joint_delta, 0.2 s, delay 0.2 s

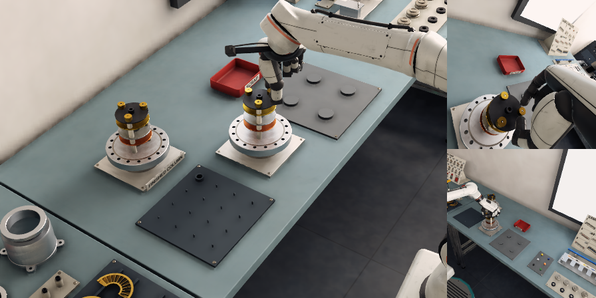R joints 7 -1 97 -52 74 38, 590 -152 146, -2 0 -100, 55 -84 -1, 12, tips 20 42 155, 25 88 156, 9 63 92, -14 60 81, -31 59 74. Torso joints 335. Base. Camera 3 968 1079, 41 -63 -66, -86 -51 -5

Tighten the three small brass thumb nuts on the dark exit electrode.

R590453550790311109503t504499500i499504501m499499512r500495510l502496508 B500500500
